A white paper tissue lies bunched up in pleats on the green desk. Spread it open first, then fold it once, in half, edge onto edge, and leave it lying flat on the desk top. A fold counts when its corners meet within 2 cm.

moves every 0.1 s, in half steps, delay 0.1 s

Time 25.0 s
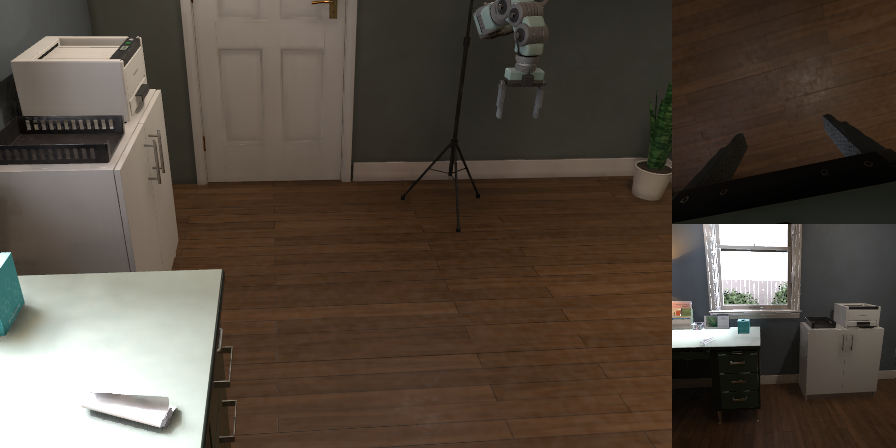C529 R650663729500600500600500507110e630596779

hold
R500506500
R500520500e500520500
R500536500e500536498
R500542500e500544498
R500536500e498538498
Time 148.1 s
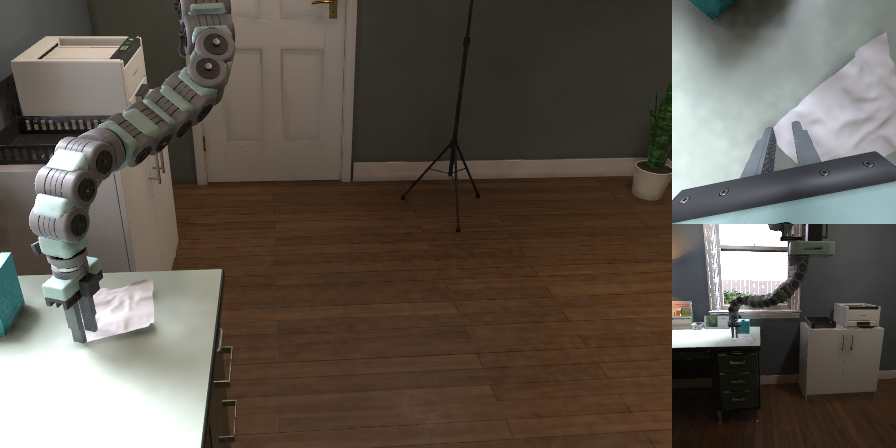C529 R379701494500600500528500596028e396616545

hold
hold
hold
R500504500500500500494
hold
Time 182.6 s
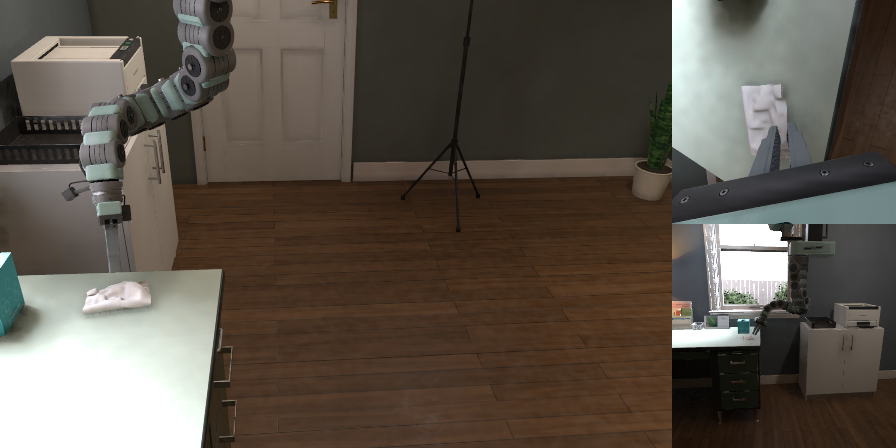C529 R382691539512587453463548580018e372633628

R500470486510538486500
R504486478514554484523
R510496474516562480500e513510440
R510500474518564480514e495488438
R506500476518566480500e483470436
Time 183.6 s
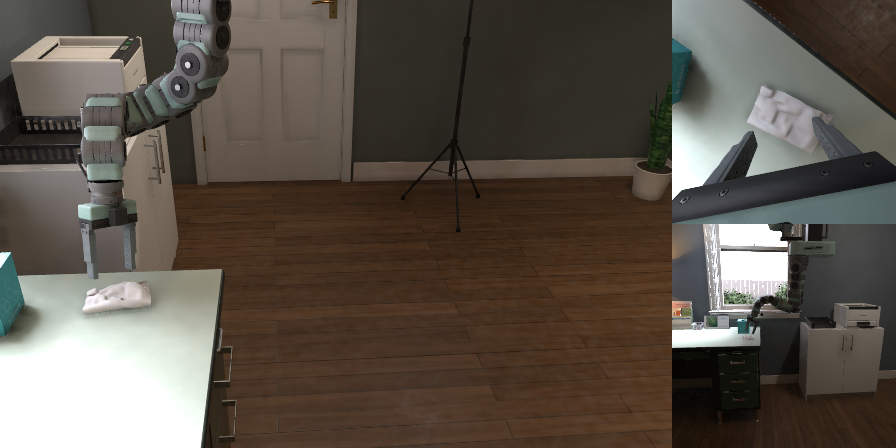C529 R384686528502596471564521574081e370626603

R508498476518564482500e503482438
R512498480516562482504e507490442
R508498482512548486500e507496458
R504498488508532492500e504492472
R504500496504516496500
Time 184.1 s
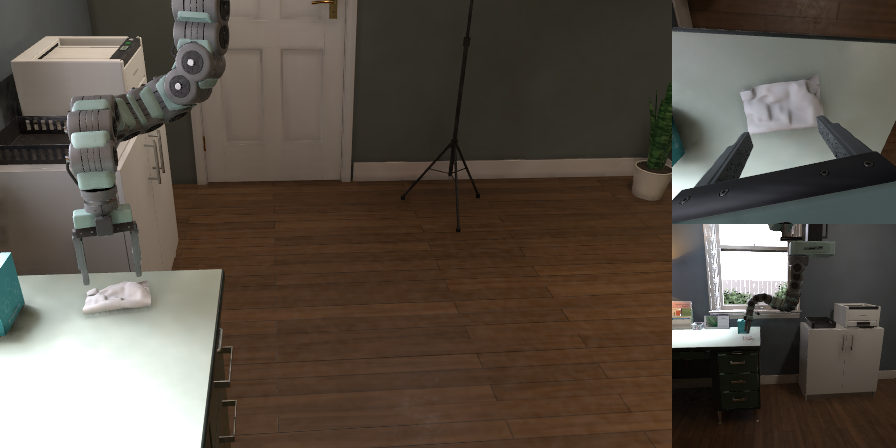C529 R386686522505598482594501534093e371622588

R502502500502506500500
hold
hold
R498500502
R500508496502500500500
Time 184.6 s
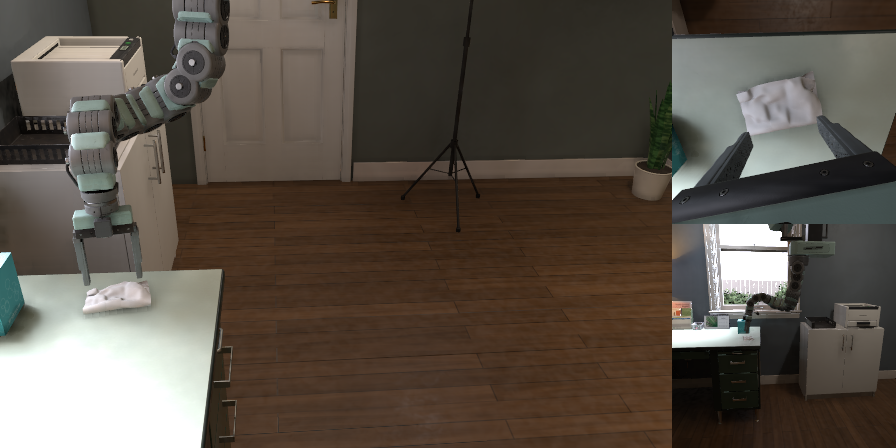C529 R387686522505598483596500529093e371621587

R504520488506502502500
R508532480510504502500
R510538476510504504500
R508538480508504504500
R506532488
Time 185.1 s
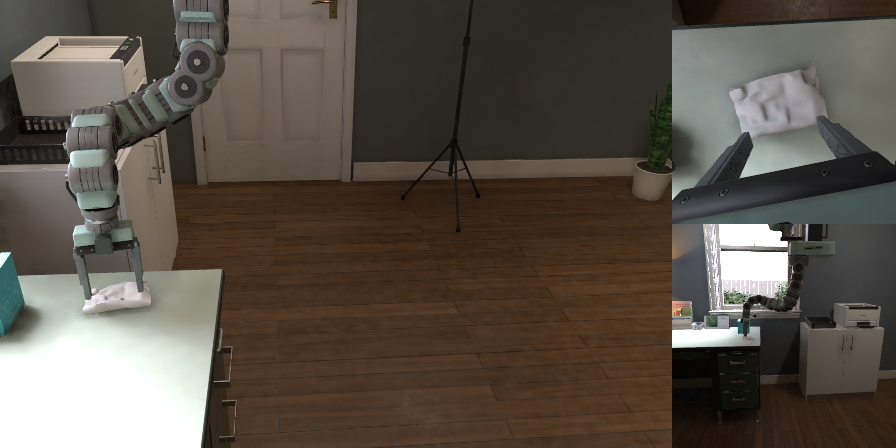C529 R388693518504599490596499527093e375624580

R502528496502500502500
R500526500
R502520498
R500514500
R500508500
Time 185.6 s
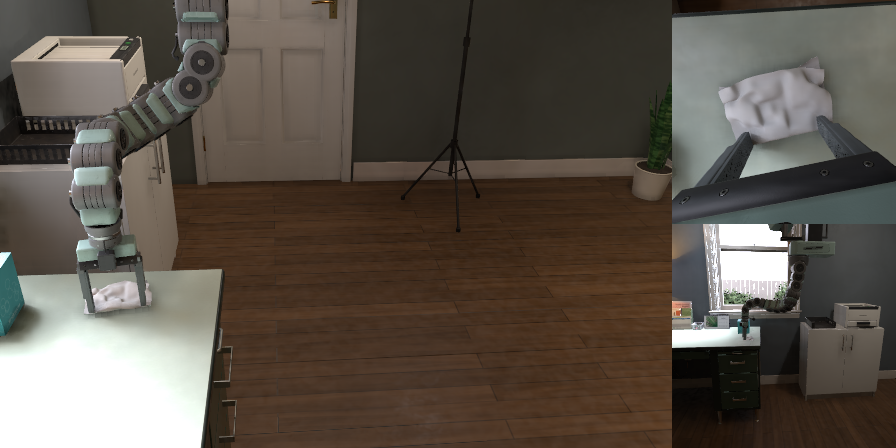C529 R389700517503600492596499526093e379627577

hold
hold
hold
hold
R500482500
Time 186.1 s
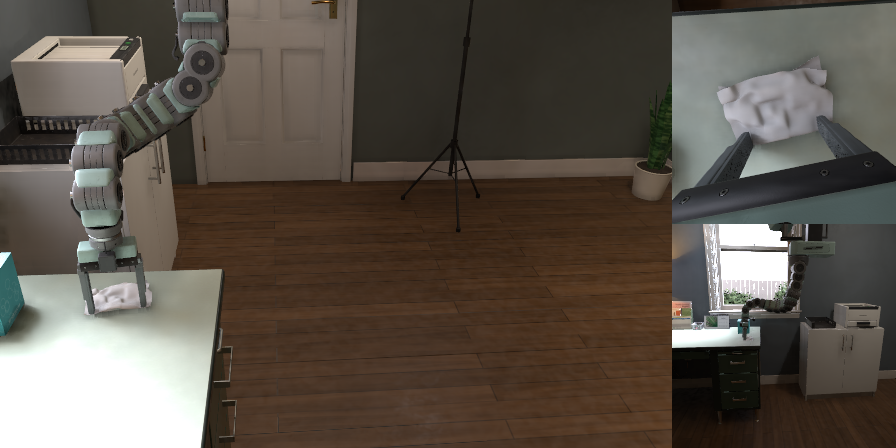C529 R389701517502600492596500526093e379628577

R500464500500496500492
R502458504500482500500
R508466510502466502481
R512480518502450502500
R514488520502436502469
